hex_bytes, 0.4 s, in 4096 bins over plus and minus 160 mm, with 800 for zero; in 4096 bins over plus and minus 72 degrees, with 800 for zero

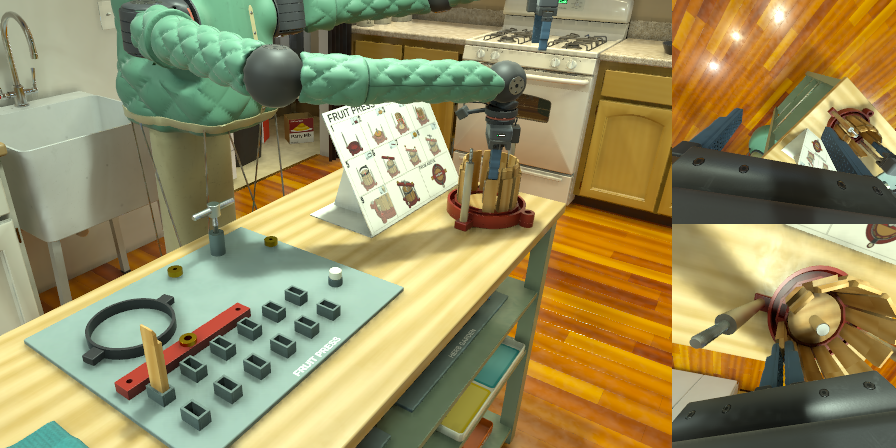R 364 483 1222, 0 100 -1, 17 1 98, 5. L 554 252 1601, 0 100 0, -16 0 -99, 110. Base. Camera 615, 0 45 89, 100 0 0

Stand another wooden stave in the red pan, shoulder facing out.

8047F580D8008047FFBF1800800800800800800000800800800
